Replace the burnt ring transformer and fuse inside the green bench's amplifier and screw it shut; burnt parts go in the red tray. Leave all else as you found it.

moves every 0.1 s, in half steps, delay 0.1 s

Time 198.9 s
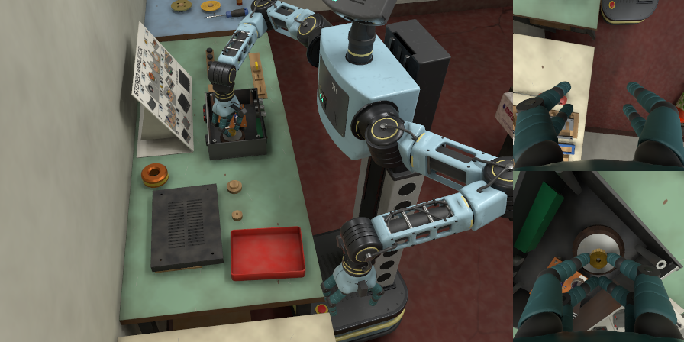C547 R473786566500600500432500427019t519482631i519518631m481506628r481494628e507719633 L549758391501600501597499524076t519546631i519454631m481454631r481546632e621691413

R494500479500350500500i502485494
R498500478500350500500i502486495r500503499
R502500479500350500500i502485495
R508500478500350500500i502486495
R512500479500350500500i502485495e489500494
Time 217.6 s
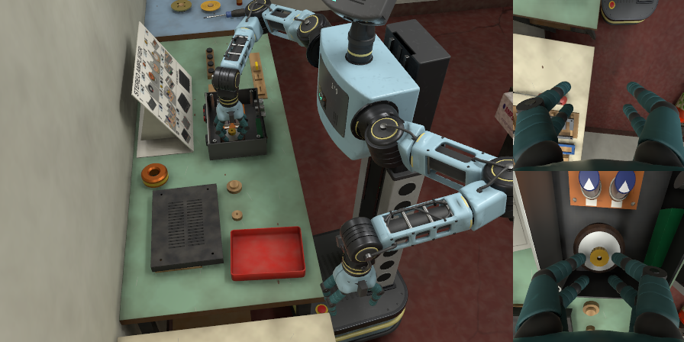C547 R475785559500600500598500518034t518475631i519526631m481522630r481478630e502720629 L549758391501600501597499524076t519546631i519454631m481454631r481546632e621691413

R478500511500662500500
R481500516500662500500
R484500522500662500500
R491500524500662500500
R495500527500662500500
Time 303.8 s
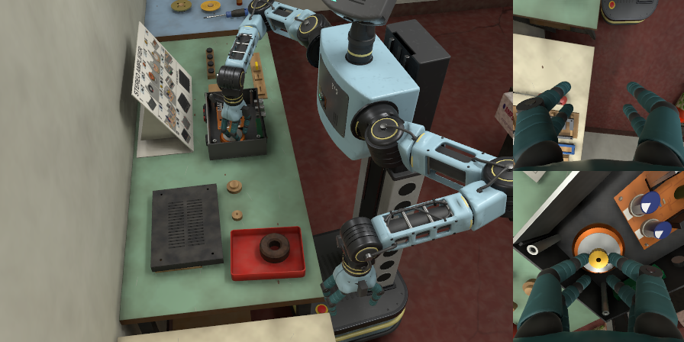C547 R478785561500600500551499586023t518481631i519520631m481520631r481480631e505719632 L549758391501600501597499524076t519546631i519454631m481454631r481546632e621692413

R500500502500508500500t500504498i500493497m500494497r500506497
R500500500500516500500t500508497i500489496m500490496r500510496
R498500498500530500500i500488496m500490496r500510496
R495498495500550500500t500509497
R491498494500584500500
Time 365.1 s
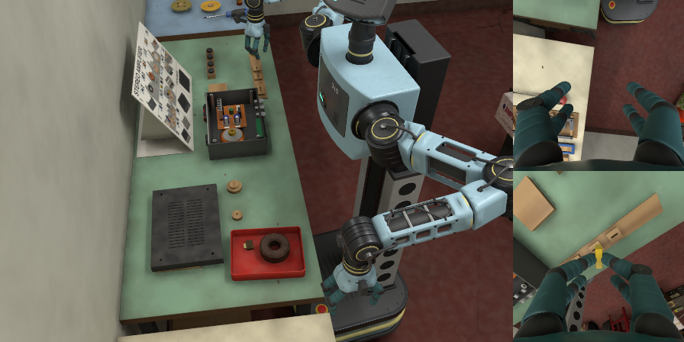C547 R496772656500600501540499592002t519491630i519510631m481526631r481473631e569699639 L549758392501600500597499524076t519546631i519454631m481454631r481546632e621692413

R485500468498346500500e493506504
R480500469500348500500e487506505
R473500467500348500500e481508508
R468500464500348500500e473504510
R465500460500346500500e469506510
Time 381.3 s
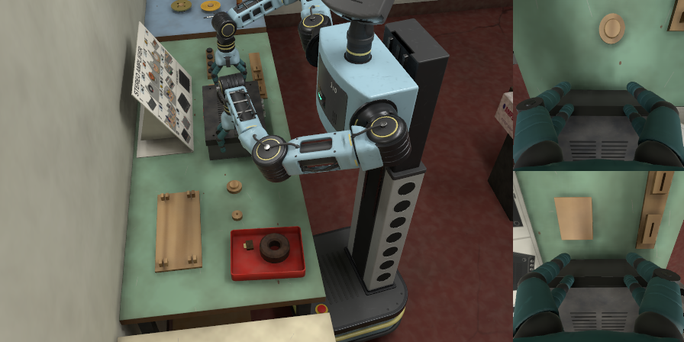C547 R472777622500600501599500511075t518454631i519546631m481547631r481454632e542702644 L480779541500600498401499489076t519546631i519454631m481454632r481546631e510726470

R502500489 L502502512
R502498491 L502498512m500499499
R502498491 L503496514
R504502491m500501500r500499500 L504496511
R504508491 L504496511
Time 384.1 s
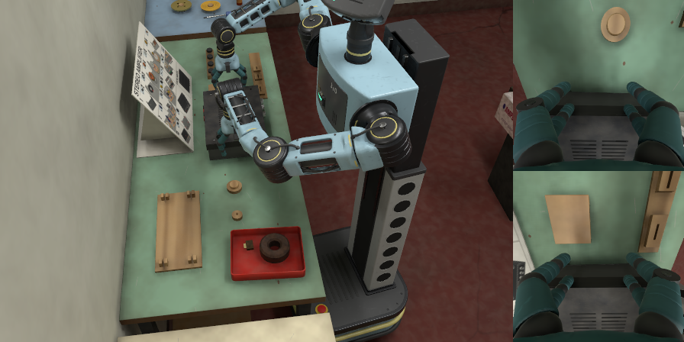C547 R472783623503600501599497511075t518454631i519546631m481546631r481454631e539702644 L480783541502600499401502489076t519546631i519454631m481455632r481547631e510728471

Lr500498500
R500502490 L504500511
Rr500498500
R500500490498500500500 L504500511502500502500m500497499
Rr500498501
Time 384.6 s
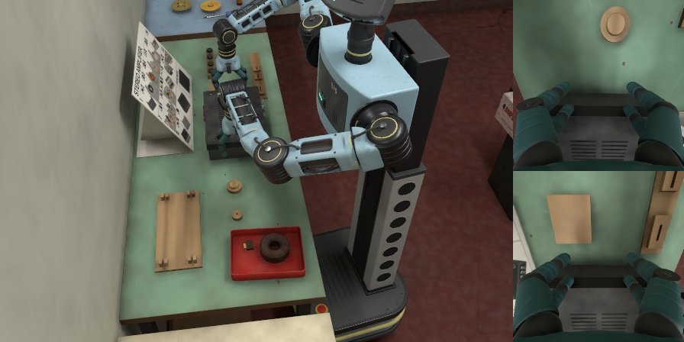C547 R472784622500600501599500512075t518454631i519546631m481546631r481454631e540702644 L480784541500600498401500489076t519546631i519454631m481454631r481546631e510728471

hold
hold
Rr500501500 Lm500499501
Lm500500501r500500501
Rt500506500i500494500m500494500r500505500 Lt500494500i500506500m500507501r500493501
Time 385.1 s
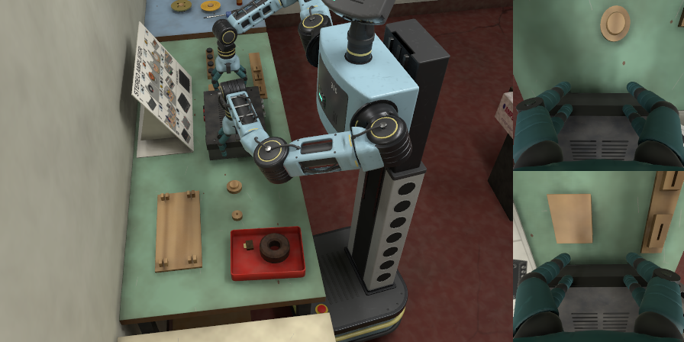C547 R471784622500600501599500511075t518454631i519546631m481546631r481452631e539702644 L481784541499600498401499489076t519546631i519454631m481453630r481545631e510728471

R504498497498498500500t500512500i500488500m500488500r500511500 L503500505t500488500i500512500m500513500r500487500
R502498502t500512500r500512500 L504500499502498502500t500488500i500512500m500512500r500488500
R502496508t500512500i500488500m500488500r500512500 L505500493t500488500i500512500m500512500
R500494512t500512500i500488500m500488500r500511500 L504496489t500488500i500512500m500512500r500488500e495494487
R501486514t500507500i500489500m500488500r500512500 L503486485500498500500t500493500i500511500m500512500r500488500
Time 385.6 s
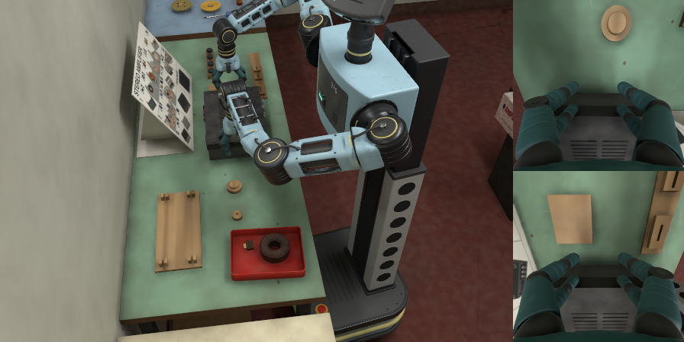C547 R471784623500600500599500512049t518468631i519533631m481535631r481463631e540702644 L481784541499600499401499489048t519532631i519467631m481463631r481535631e510729470

R495474507t500505500i500495500m500495500r500512500 L502472481t500495500i500505500m500512500r500493500
R478454484500496500500t500503500i500496500m500495500r500505500 L506448460500498500500t500497500i500504500m500505500r500495500
R455442458500494500500m500497500r500505500 L509430433500496500500m500505500r500497500
R424450426500490500500t500506499i500490498m500490498r500508498 L513434391500494500500t500497499i500506499m500504499r500494499
R397470403500488500500t500501500i500498500m500499500r500502500 L514452358500494498500t500499500i500501500m500503500r500498500
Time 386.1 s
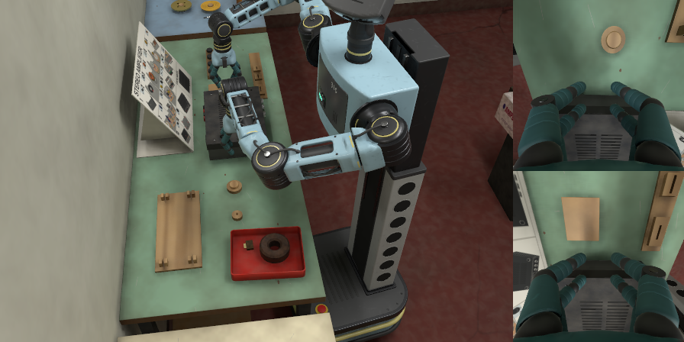C547 R467777621500600500599500514032t518476631i519524631m481525631r481474631e539702644 L482776534499600499401498487032t519524631i519476631m481474631r481525631e509726464

R380484384500486500500i500501500m500499500r500501500 L517468333500492498500
R374492375500484502500 L519476321500492498500
R376492370500484502500i500502500m500501500e347530431 L522478318498492498500
R383494375500484502500 L526480317498492498500
R416494409 L526482319498492498500
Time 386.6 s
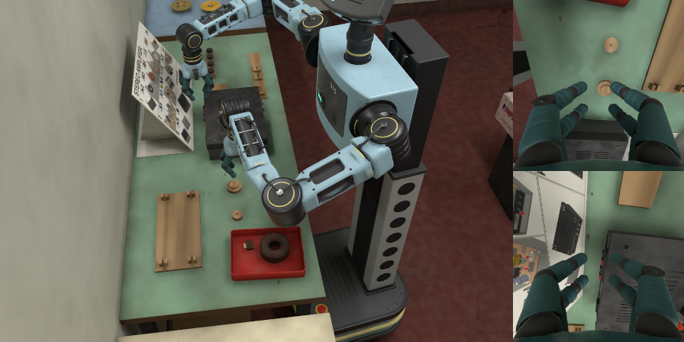C547 R446774601501600500597499523030t518477631i519523631m481523631r481477631e512709637 L484770505498600500402498483030t519523631i519477631m481476631r481523631e515725435

L525484319497490496500
R483498479 L525484321497490496500
L525482323498490498500
L527482323498492498500
L525484330498492498500
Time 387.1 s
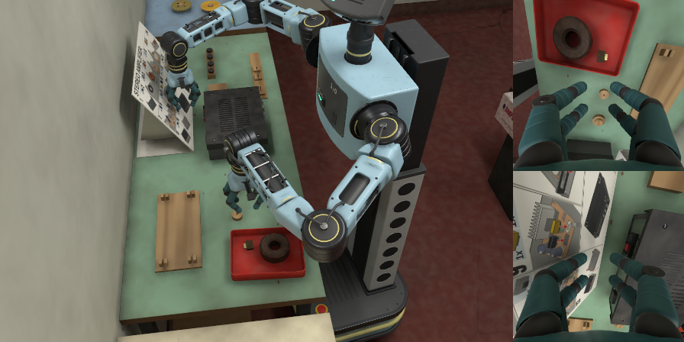C547 R435774590501600500596499527030t518477631i519523631m481523631r481477631e500710629 L489766470499600500403499477031t519523631i519477631m481476631r481523631e535722409

L519488374
L513494426
hold
hold
hold
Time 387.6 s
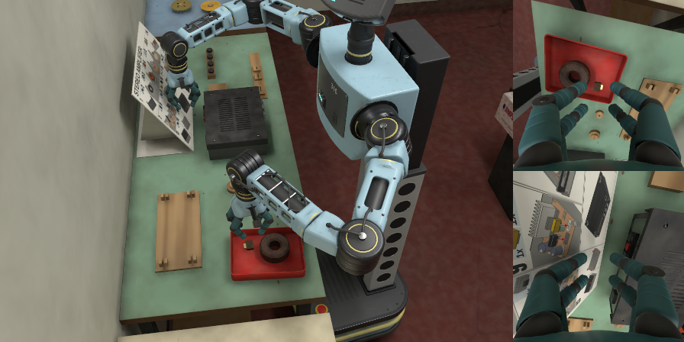C547 R435774589500600500596500527030t518477631i519523631m481523631r481477631e500710629 L492764448499600499404499473031t519523631i519477631m481476631r481523631e551718399

hold
hold
hold
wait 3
B499497498
B497487493
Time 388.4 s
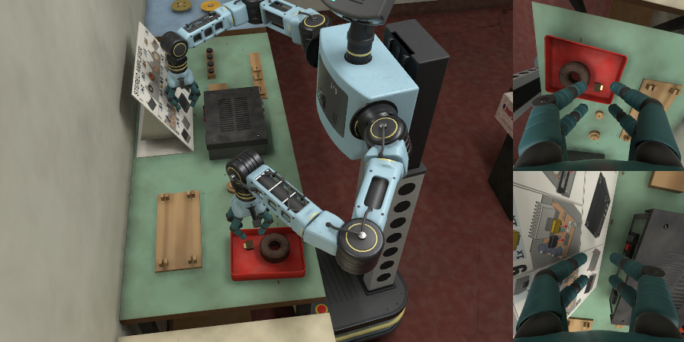C547 R435774589500600500596500527030t518477631i519523631m481523631r481477631e500710629 L492764448500600499404499473031t519523631i519477631m481476631r481523631e551718399

R502498502 B493474487
B489461480
B485451475
B484445472
B483443471
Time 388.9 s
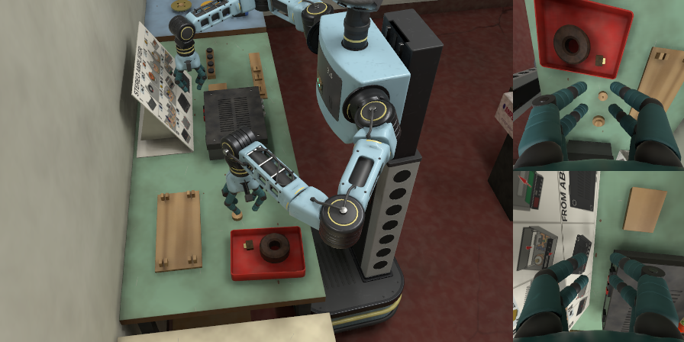C547 R440774617500600500598500521030t518477631i519523631m481523631r481477631e506710649 L487764472500600499402499480031t519523631i519477631m481476631r481523631e544718416

B484445472
B486451475
B489461479
B492473485
R502496491 B496487493
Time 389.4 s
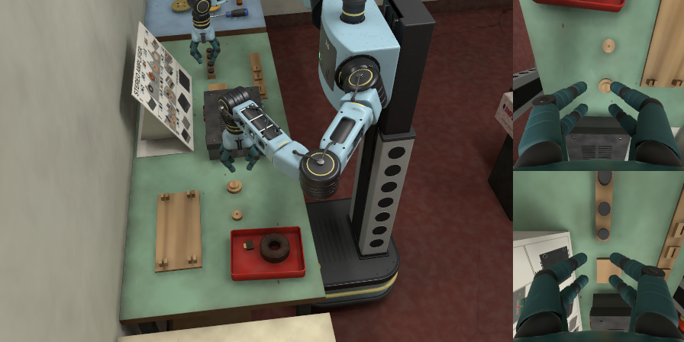C547 R450774656500600499599500512030t518477631i519523631m481523631r481477631e519710682 L484764507499600498401499489031t519523631i519477631m481476631r481523631e535718447

hold
hold
hold
hold
hold
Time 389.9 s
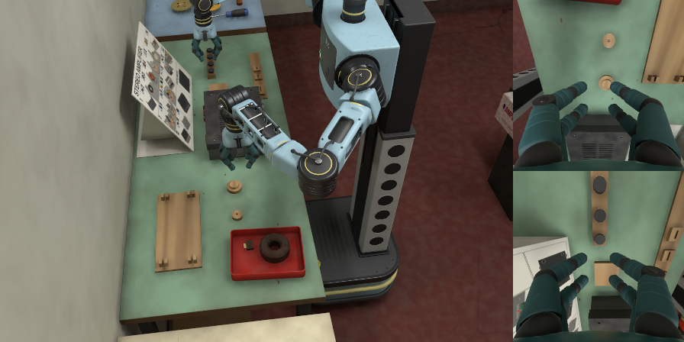C547 R450773657500600500599500511030t518477631i519523631m481523631r481477631e521710686 L484765508500600499401499489031t519523631i519477631m481476631r481523631e534718451

hold
hold
hold
R500504500500520500500
R498516502500538500500
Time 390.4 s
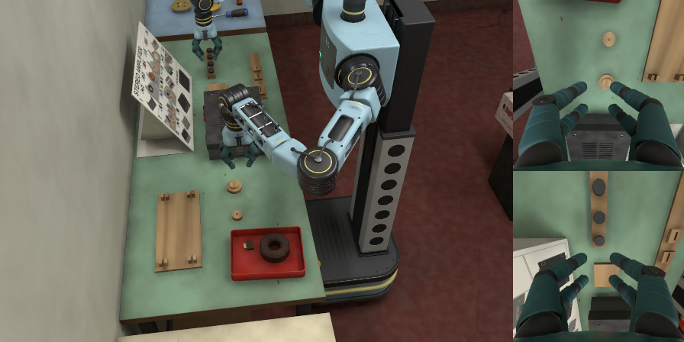C547 R450774658500600500599500511030t518477631i519523631m481523631r481477631e521710687 L484764509499600499401499489031t519523631i519477631m481476631r481523631e534718451

R501540504500538500500
R502562502
R502568500
R502560500
R502538500
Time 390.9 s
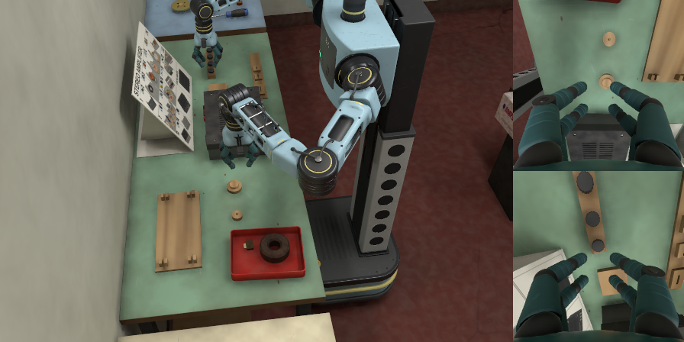C547 R450783658501600500600499493030t518477631i519523631m481523631r481477631e520713686 L484764509499600499401499489031t519523631i519477631m481476631r481523631e534718451

hold
hold
hold
hold
R502512500
R502526500
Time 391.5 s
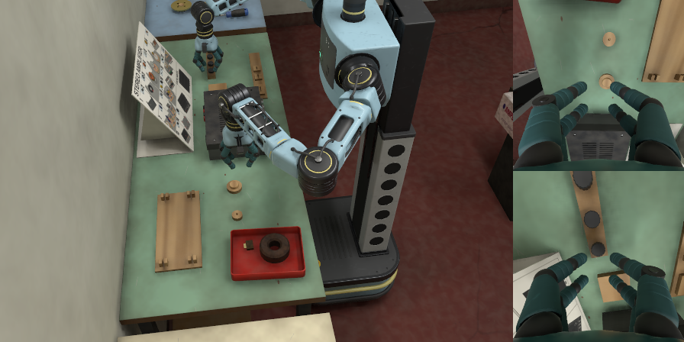C547 R450787658501600500600499493030t518477631i519523631m481523631r481477631e519714685 L484764509499600499401499489031t519523631i519477631m481476631r481523631e534718451

R502536500
R502536500
R502530502
R502524500
hold
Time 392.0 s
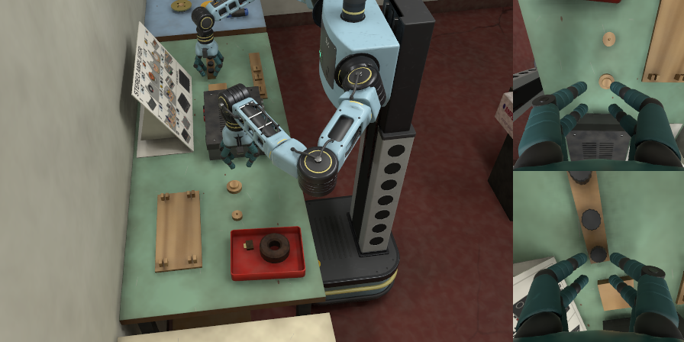C547 R450792658501600500600499493030t518477631i519523631m481523631r481477631e519716684 L484764509499600499401499489031t519523631i519477631m481476631r481523631e534718451

hold
hold
hold
R502498502t500505500i500495500m500496500r500505500
R503496504
Rt500505500m500496500r500505500
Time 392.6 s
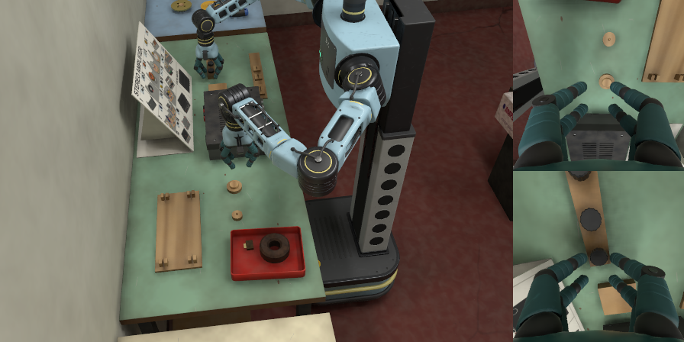C547 R450795658501600500600499493029t518478631i519523631m481523631r481477631e518716684 L484764509499600499401499489031t519523631i519477631m481476631r481523631e534718451

Rt500505500i500495500m500496500r500505500
Rt500501500i500499500m500496500r500505500
Rm500496500r500505500
Rt500499499i500500499m500496500r500505500
Rm500496501r500505500
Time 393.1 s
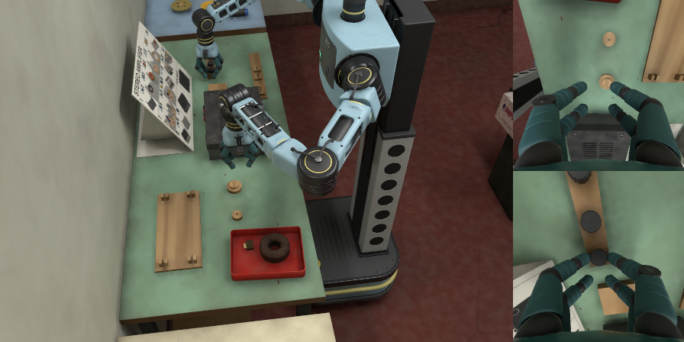C547 R450794659501600500600499493022t518482631i519520632m481517631r481485631e518716684 L484764509499600499401499489031t519523631i519477631m481476631r481523631e534718451

Rm500496500r500505500
Rm500495500r500505500
Rt500499500m500495500r500505500
Rm500495500r500505500
Rm500495500r500504500
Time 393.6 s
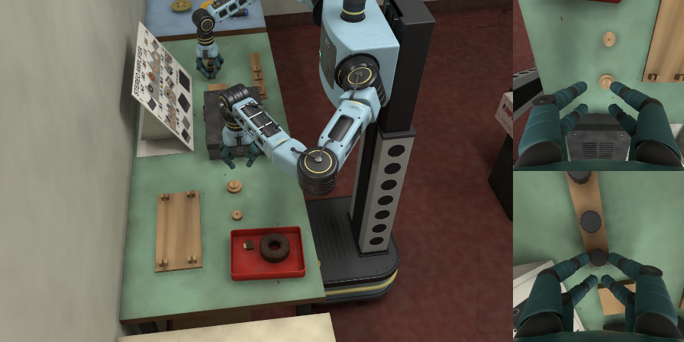C547 R450794659501600500600499493023t518481631i519520631m481512631r481491631e518716684 L484764509499600499401499489031t519523631i519477631m481476631r481523631e534718451

Ri500501500m500495500
Rt500502499i500497499m500496498r500504498
Rt500504500i500496500m500496499r500502499
hold
Rt500499500i500499500m500497499r500503499
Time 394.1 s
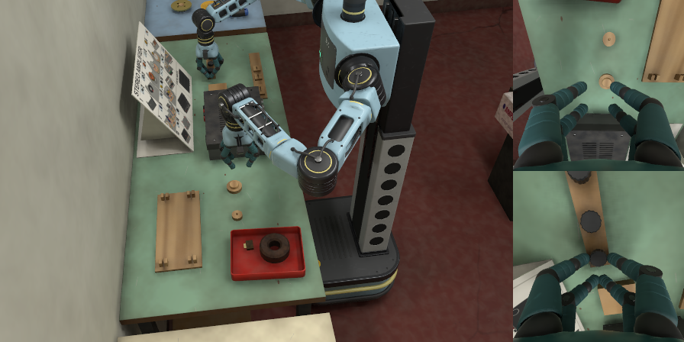C547 R450794659501600500600499493021t518481631i519519631m481507631r481494631e518716684 L484764509499600499401499489031t519523631i519477631m481476631r481523631e534718451

Rt500502499i500494498m500492497r500508497
R502500500t500506498i500489496m500487494r500513494
Rt500508497i500488496m500486493r500514493
Rt500508497m500486493r500515493
Ri500489496
Rt500507498
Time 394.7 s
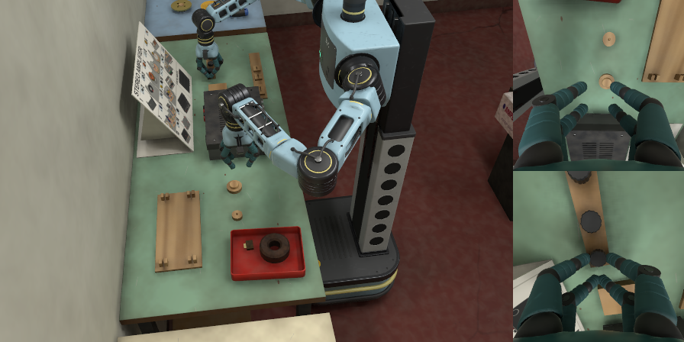C547 R450794659501600500600499493019t518482630i519517630m481506631r481495631e518716684 L484764509499600499401499489031t519523631i519477631m481476631r481523631e534718451

hold
hold
hold
R502496500
R502494500
R504492499
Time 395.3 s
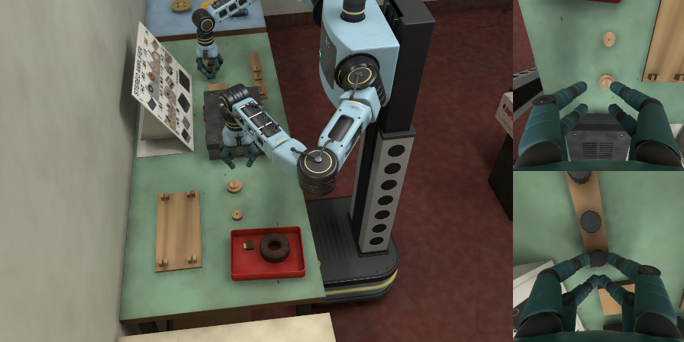C547 R450794659501600500600499493019t518482630i519517630m481506631r481495631e518716684 L484764509499600499401499489031t519523631i519477631m481476631r481523631e534718451

R504488499
R502480498
R500454498
R501426494
R508388480
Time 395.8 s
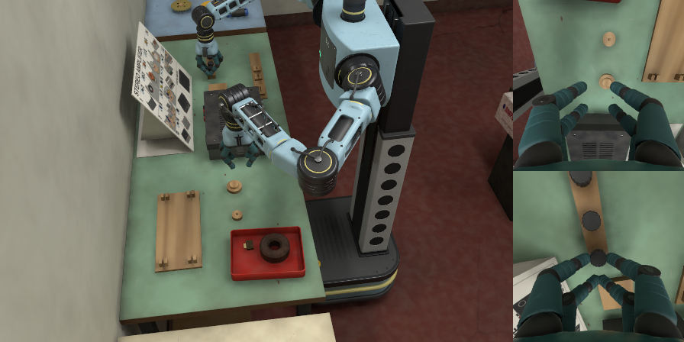C547 R450791659500600500600500493019t518482630i519517630m481506631r481495631e519715685 L484764509499600499401499489031t519523631i519477631m481476631r481523631e534718451

R522368457
R540382414500496500500e498470502
R556416376500494500500e487476495
R569456345500490498500
R578482331500490498500
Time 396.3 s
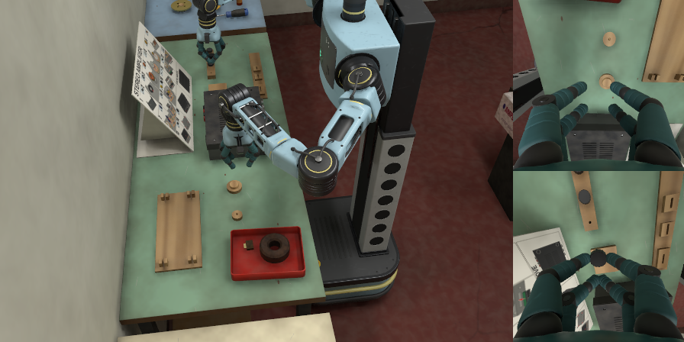C547 R456769645499600500600501495019t518482630i519517630m481506631r481495631e521710686 L484764509499600499401499489031t519523631i519477631m481476631r481523631e534718451

R579494327500490498500
R579498329500492498500
R579496329498492498500
R579496327498492498500
R580498322498492498500e410512398
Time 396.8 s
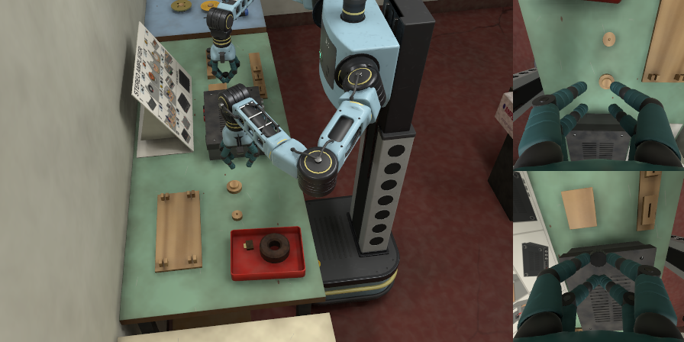C547 R470768612500600501600500501019t518482630i519517630m481506631r481495631e510711679 L484764509499600499401499489031t519523631i519477631m481476631r481523631e534718451

R580500320498492498500e411514381
R580500320498490498500e415510362
R580498322498490498500
R579496325498490498500
R577496329498492500500
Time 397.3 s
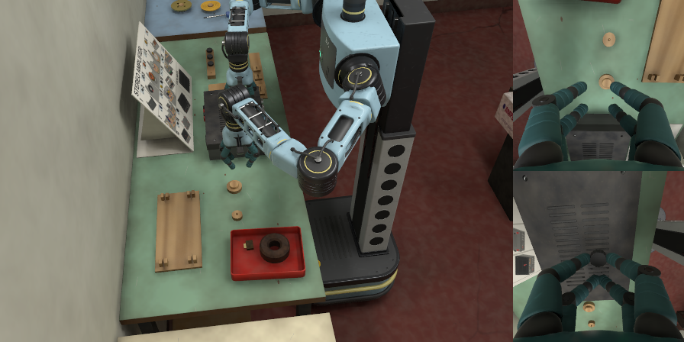C547 R485768577500600501600500507019t518482630i519517630m481506631r481495631e493714655 L484764509499600499401499489031t519523631i519477631m481476631r481523631e534718451

R570496351498494500500
R561500379498494500500
R544508417
R528514447
R515514474
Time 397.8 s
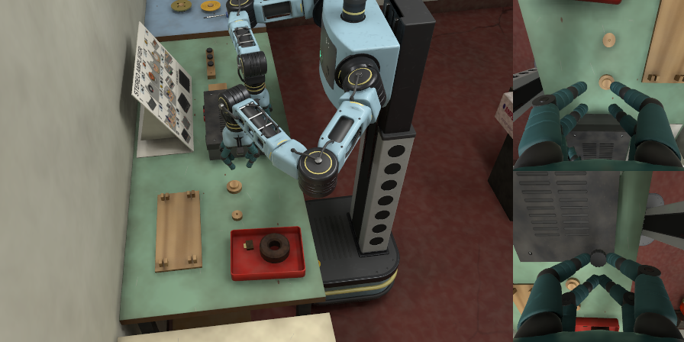C547 R497768552500600501599500511019t518482630i519517630m481506631r481495631e487715628 L484764508499600499401499489031t519523631i519477631m481476631r481523631e534718451

hold
R504504497t500504499i500492497m500490495r500510495
Rt500502500i500496499m500493497r500507497
hold
hold
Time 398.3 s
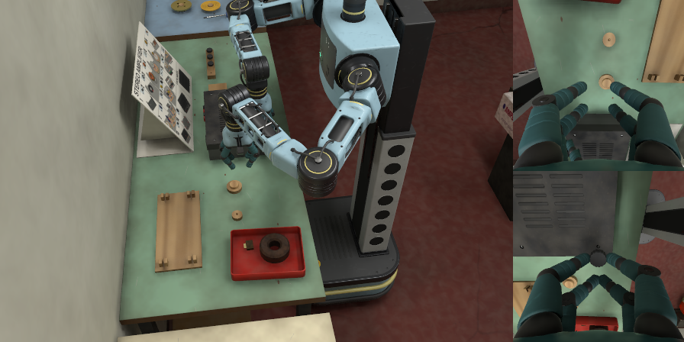C547 R498769549500600500599500511020t518481631i519518630m481507631r481495631e487716624 L484764509499600499401499489031t519523631i519477631m481476631r481523631e534718451

hold
hold
R501500504
R501500506
hold
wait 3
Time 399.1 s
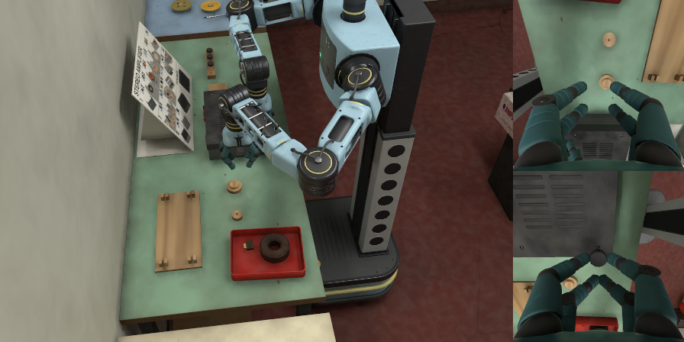C547 R498770550500600500599500511020t518481631i519518631m481507631r481495632e487716625 L484764509499600499401499489031t519523631i519477631m481476631r481523631e534718451

R502508502
R502516502
R500522502
R500520502
R500518502
R500516502
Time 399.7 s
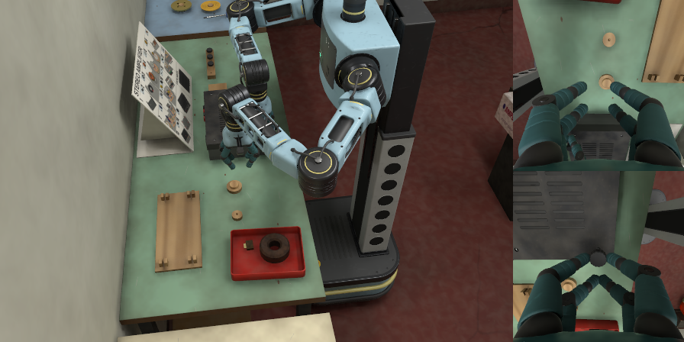C547 R498773550500600500599500511020t518481631i519518631m481507631r481495632e488718625 L484764508499600499401499489031t519523631i519477631m481476631r481523631e534718451

hold
hold
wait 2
R503500504
R503502504
R505504503
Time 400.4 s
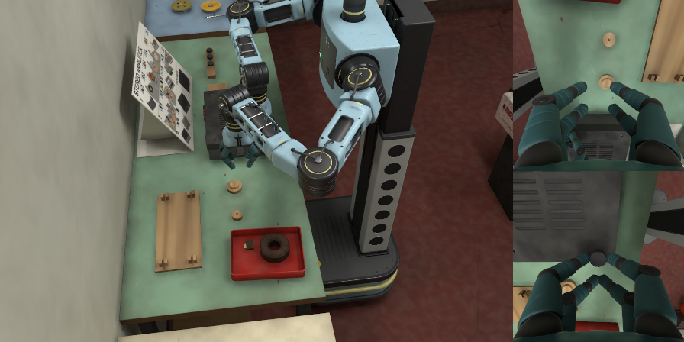C547 R497775550500600500599500511020t518481631i519518631m481507631r481495632e488719625 L484764508499600499401499489031t519523631i519477631m481476631r481523631e534718451

R505504503
R503504504
R502504502
R500504502
R500504502
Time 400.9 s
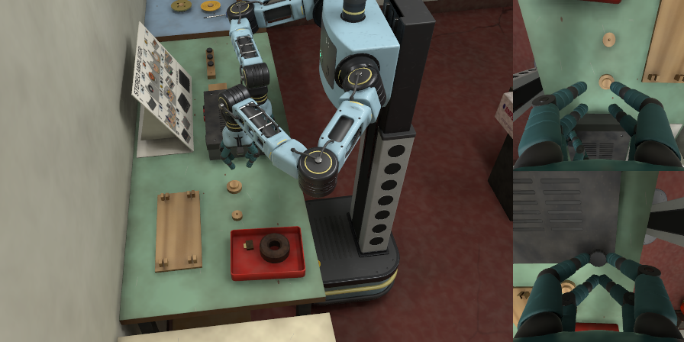C547 R498776550500600500599500511020t518481631i519518631m481507631r481495632e488719625 L484764509499600499401499489031t519523631i519477631m481476631r481523631e534718451

R500504502
R500504502
R502504502
R503506504
R503508504
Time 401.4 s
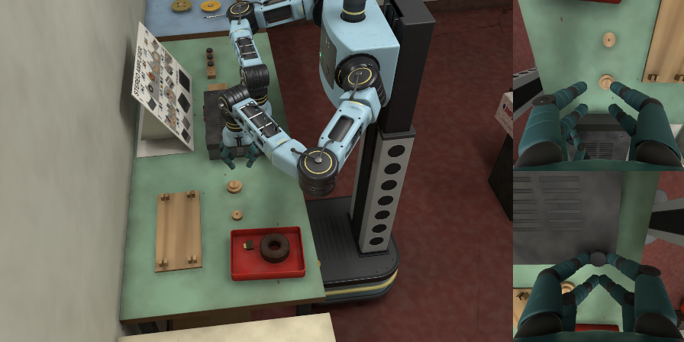C547 R498777550500600500599500511020t518481631i519518631m481507631r481495632e488720625 L484764509499600499401499489031t519523631i519477631m481476631r481523631e534718451

R503508504
R502508502
hold
R502498502t500504499
R503498504i500495498m500491496r500509496
hold
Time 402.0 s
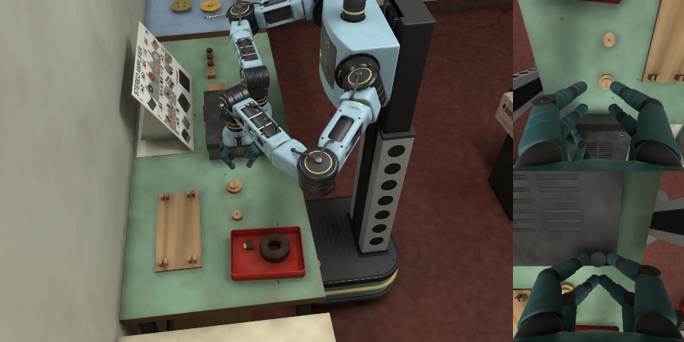C547 R498778550500600500599500511020t518481631i519518631m481507631r481495632e488720625 L484764509499600499401499489031t519523631i519477631m481476631r481523631e534718451

hold
Rt500505498i500495499
hold
Rt500504499i500496499m500492497r500508497
Rt500502500i500498500m500496499r500504499
Rt500499500i500501500m500501500r500499500
R502500502t500497500i500503500m500503500r500497500
Rt500495500i500505500m500504500r500495500
Rt500491500i500508500m500515499r500485499
Rt500495500i500504500r500484499
Rt500501500i500501500
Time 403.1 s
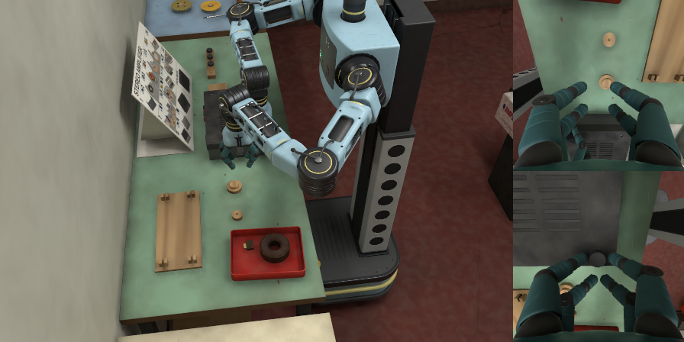C547 R498778550500600500599500511028t518477631i519521631m481510632r481491632e488720625 L484764509499600499401499489031t519523631i519477631m481476631r481523631e534718451

hold
hold
hold
R493480526500502500500
R479458559500504500500
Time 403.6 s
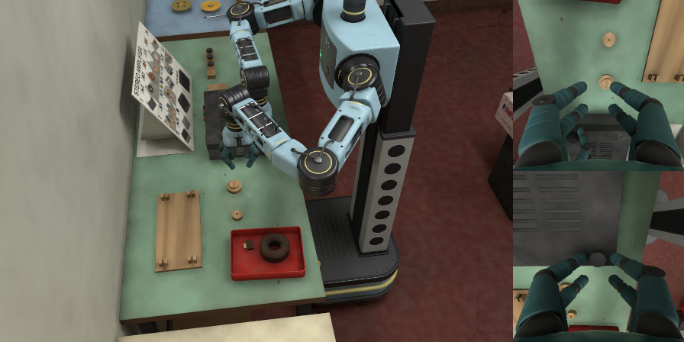C547 R498778550500600500599500511031t518477631i519523631m481523631r481476631e488720625 L484764508499600499401499489031t519523631i519477631m481476631r481523631e534718451

R463452601500508500500
R447462633500512500500
R440480655500514500500
R436492668500514500500
R435500674502514500500
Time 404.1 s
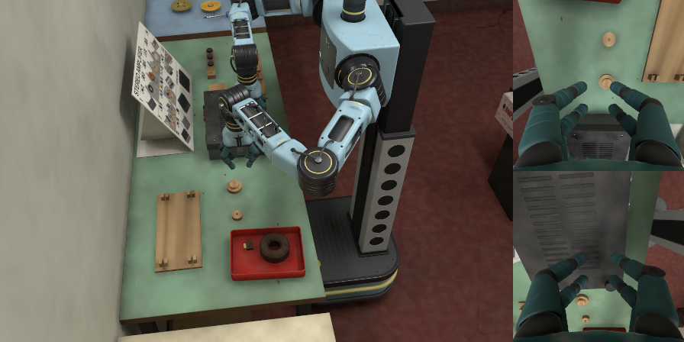C547 R490771568500600499600500506030t518477631i519523631m481523631r481476631e489717644 L484764509499600499401499489031t519523631i519477631m481476631r481523631e534718451

R436502676502514500500
R435502674502514500500e586480630
R433502673502516500500e588476613
R433502671502516502500
R433500671502516502500
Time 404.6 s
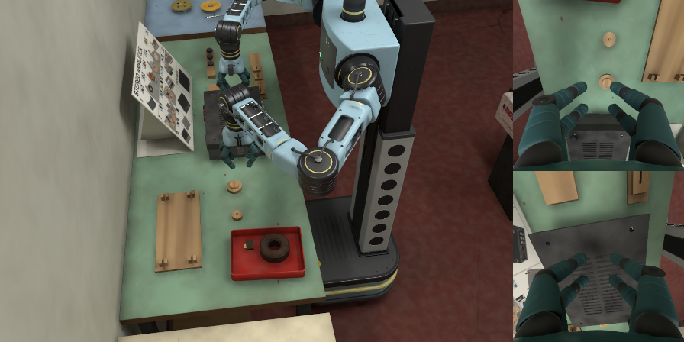C547 R477772602501600499600499496030t518477631i519523631m481523631r481476631e504714673 L484764509499600499401499489031t519523631i519477631m481476631r481523631e534718451

R435500670502514502500
R433500671502514500500
R433500671502514502500
R432500669502514502500
R433502671502516502500
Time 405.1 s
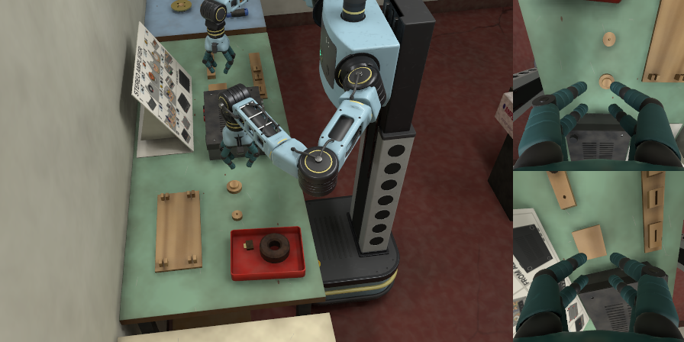C547 R462772638501600499599499485030t518477631i519523631m481523631r481476631e519711686 L484764509499600499401499489031t519523631i519477631m481476631r481523631e534718451

R433506671502516502500
R441528651502514502500
R455558619502510502500e491510494
R473576577e484510491
R486576542e486514491
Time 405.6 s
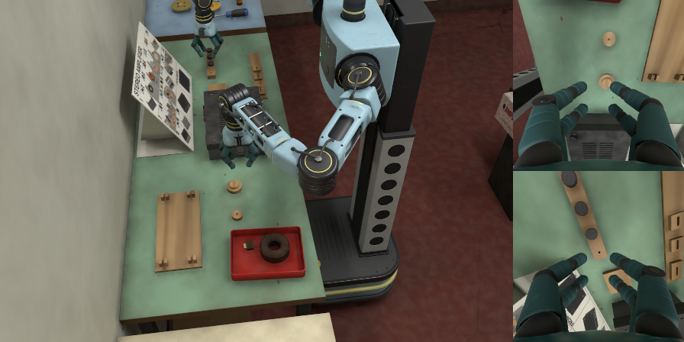C547 R450777667501600499597499476030t518477631i519523631m481523631r481476631e523711687 L484764509499600499401499489031t519523631i519477631m481476631r481523631e534718451

R495556517
R499532504
hold
hold
hold
